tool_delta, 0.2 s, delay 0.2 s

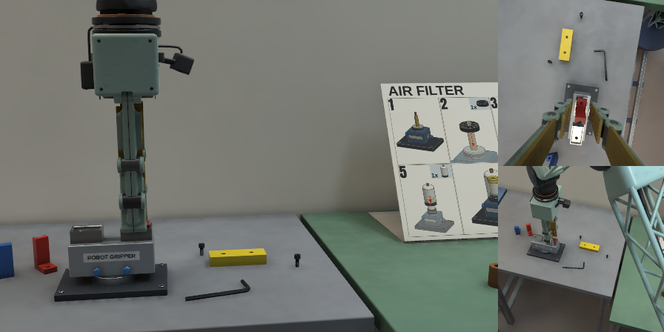R -161 225 817, 0 100 0, 14 0 -99, 40. Camera 336, 0 20 98, 100 0 0

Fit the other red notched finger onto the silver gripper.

R497499482500500501500
